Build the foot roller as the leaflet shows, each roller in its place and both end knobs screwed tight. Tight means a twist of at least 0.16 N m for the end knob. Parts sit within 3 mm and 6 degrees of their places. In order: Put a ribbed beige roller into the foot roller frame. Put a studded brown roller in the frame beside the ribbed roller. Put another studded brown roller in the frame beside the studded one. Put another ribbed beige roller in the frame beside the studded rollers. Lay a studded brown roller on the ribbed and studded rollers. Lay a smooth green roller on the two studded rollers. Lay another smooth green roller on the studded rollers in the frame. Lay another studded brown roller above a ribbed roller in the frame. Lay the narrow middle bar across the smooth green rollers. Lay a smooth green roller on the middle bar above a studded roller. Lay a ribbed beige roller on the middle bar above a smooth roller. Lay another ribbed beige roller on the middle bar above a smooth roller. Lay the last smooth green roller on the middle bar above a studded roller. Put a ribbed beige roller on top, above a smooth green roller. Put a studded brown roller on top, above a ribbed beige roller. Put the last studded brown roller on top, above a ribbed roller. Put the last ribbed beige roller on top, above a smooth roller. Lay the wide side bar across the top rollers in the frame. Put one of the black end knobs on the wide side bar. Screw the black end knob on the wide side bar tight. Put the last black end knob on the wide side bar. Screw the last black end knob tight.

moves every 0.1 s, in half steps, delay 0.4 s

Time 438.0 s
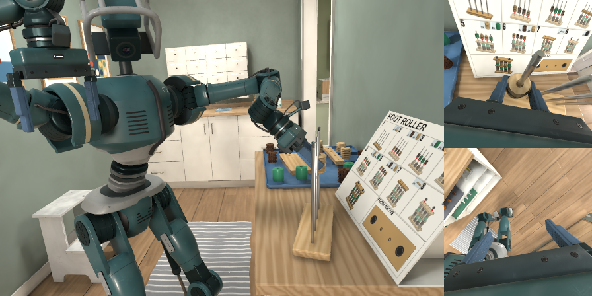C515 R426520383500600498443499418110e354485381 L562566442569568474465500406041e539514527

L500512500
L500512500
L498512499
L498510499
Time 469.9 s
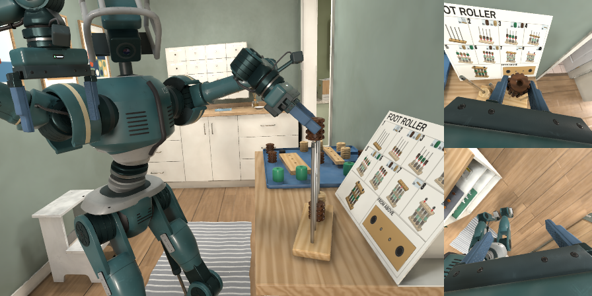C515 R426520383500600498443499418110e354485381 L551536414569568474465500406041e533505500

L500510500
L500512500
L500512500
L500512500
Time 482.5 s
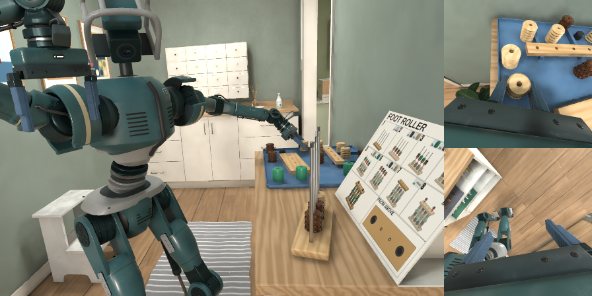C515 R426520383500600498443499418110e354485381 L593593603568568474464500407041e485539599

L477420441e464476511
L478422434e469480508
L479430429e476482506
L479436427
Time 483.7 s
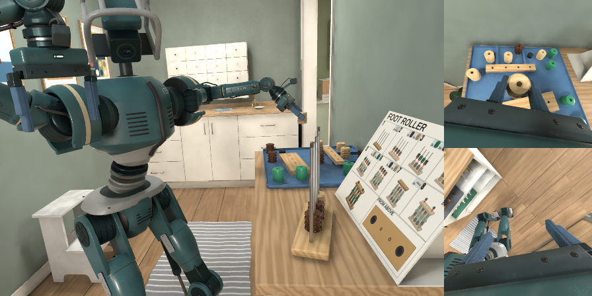C515 R426520383500600498443499418110e354485382 L582552566569568474464500407041e474525603

L483464406e549496489
L481464402e558496484
L482466401e566496478
L483472399e577496471
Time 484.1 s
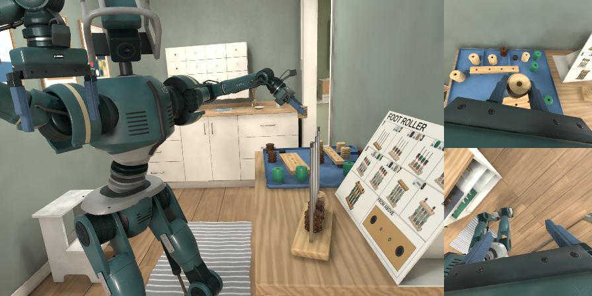C515 R426520383500600498443499418110e354485381 L578544546569568474464500407041e480524602

L485478398e582496462
L486478399e586496455
L485482400
L485482403
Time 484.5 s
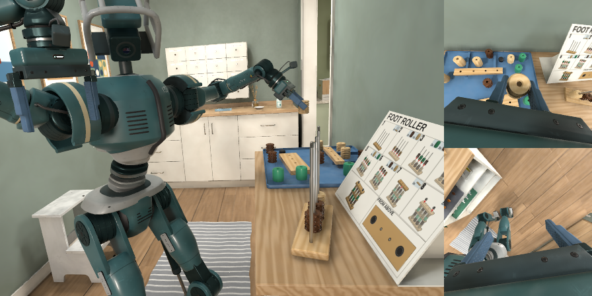C515 R426520383500600498443499418110e354484381 L574538528569568474464500407041e489523599

L485480400
L486482396
L486484399
L489484402
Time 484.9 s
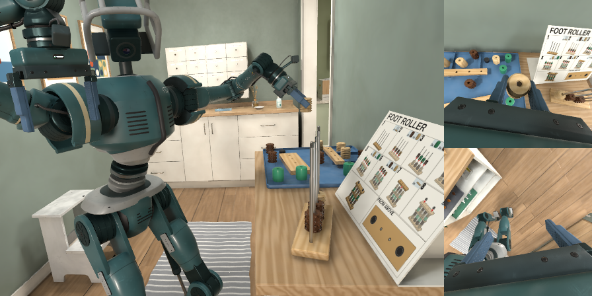C515 R426520383500600498443499418110e354485381 L571533507569568474464500407041e507522590

L490482404
L488482403
L485486403e540480403
L484490405e531478405
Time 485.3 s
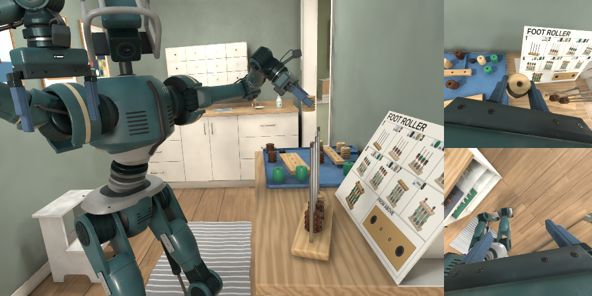C515 R426520383500600498443499418110e354484381 L568529484569568474464500407041e528520568

L482492401
L481496399
L475496400
L471498402
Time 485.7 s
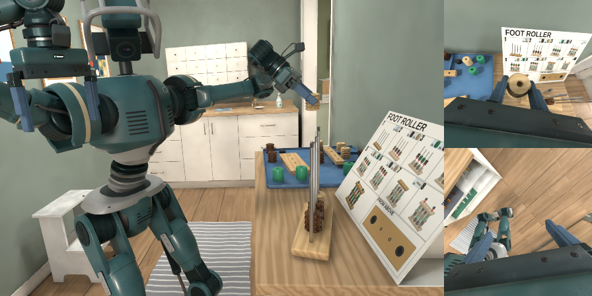C515 R426520383500600498443499418110e354484381 L565526464569568474464500407041e537516547

L471498402
L471500402
L470502403
L470504403
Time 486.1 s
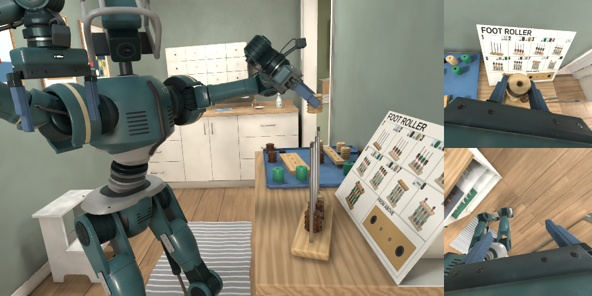C515 R426520383500600498443499418110e354485381 L560526443568568474464500407041e539514525

L468506402
L470510406
L475516418
L479518435
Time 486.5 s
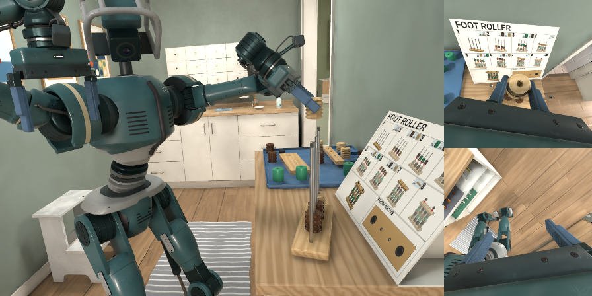C515 R426520383500600498443499418110e354485381 L554526425569568474464500407041e537512510

L488518456
L494514474
L496510486
L498506493
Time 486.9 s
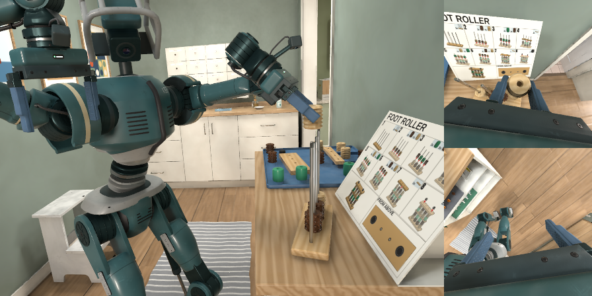C515 R426520383500600498443499418110e354485381 L548529405569568474464500407041e529511489

hold
hold
hold
L499502502
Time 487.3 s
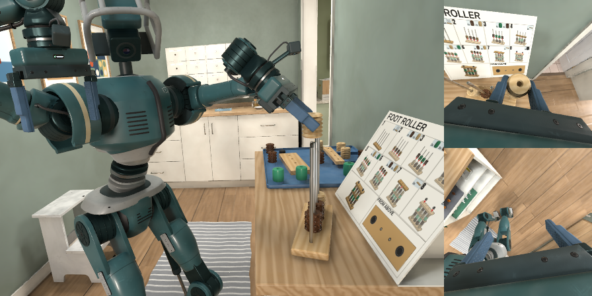C515 R426520383500600498443499418110e354485381 L547531401569568474464500407041e527512486

L497504503
L499506504
L500508503
L502510501
L502510501
L502508501
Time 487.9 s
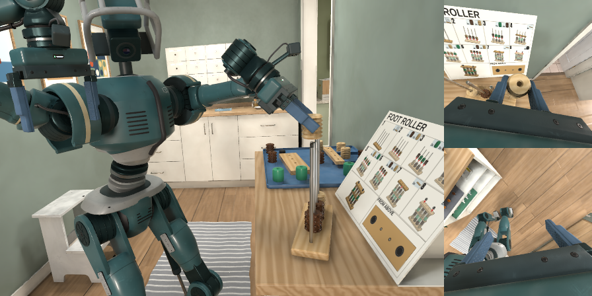C515 R426520383500600498443499418110e354485381 L546532401569568473464500407041e528513486

L502508501
L500508500
L500512500
L503516500
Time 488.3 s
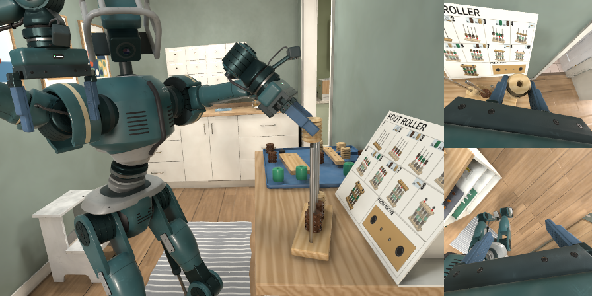C515 R426520383500600498443499418110e354485381 L547534402569568474464500407041e528514486

L503514500
L502510501
L502510501
L502510501
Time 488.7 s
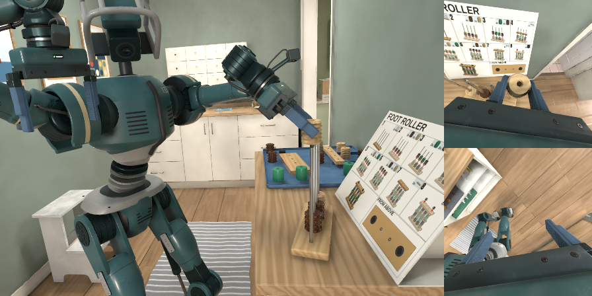C515 R426520383500600498443499418110e354485381 L546535401569568473464499407041e528514487

hold
hold
hold
hold
